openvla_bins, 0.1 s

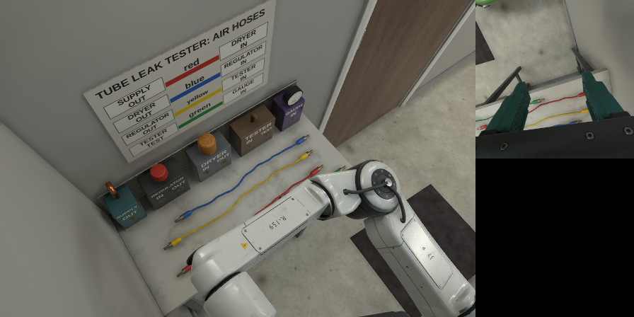R 12 315 663, 3 49 87, -90 40 -19, 70. Camera 1041, -1 -45 -90

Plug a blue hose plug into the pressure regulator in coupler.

121 121 140 125 132 137 171
